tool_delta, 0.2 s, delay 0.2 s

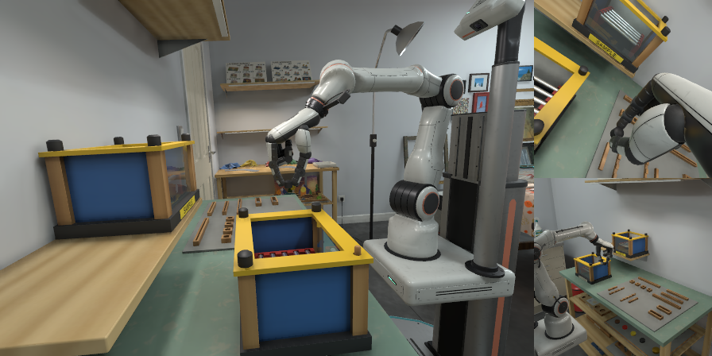R 49 134 706, -3 100 1, -100 -3 -3, 6, tips 22 46 177, 22 84 178, 10 64 89, -14 61 79, -31 59 72. Base. Camera 342, -1 18 98, 100 5 0

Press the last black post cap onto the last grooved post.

R542497490500501496494t501511497i502489497m500500500r500500500l501500501 B500500500
